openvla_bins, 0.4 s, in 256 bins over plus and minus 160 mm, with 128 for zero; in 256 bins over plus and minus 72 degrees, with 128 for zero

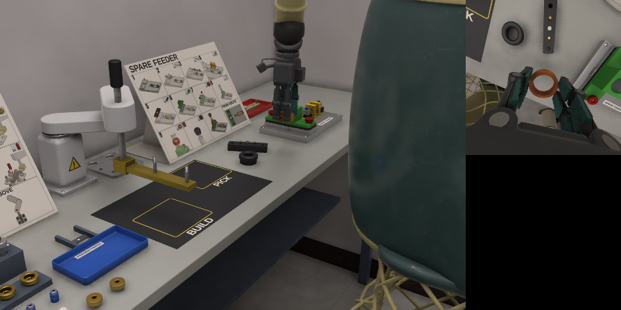R 150 -125 1516, 0 92 38, 40 -35 85, 50. Base. Camera 1449, 0 -92 -38

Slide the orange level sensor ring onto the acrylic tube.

140 60 162 128 128 128 90 128 128 128
